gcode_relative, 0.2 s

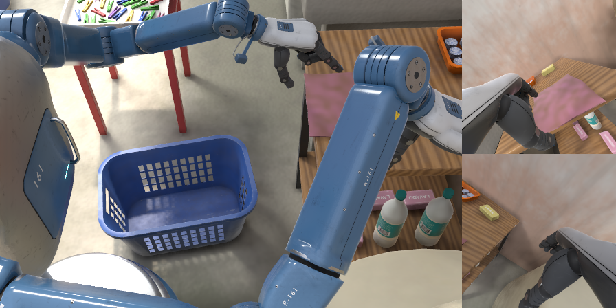R 863 24 1067, 0 0 -100, 100 0 0, 136, tips 21 -15 175, 30 148 177, 6 149 178, -18 150 173, -40 147 146. L 700 469 870, 36 0 -93, -93 -1 -36, 75, tips 22 -5 177, 22 -140 179, 9 -62 105, -14 -57 94, -30 -55 85. Camera 538 -541 1830, -4 61 -79, 100 1 -5

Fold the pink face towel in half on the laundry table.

T1 G91 G1 X0.0 Y0.1 Z0.0
T2 G91 G1 X-4.8 Y1.3 Z-2.2 A0.1 B-2.7 C0.0 S72.5
T2 M100 (thumb) 0.0 -1.5 0.0
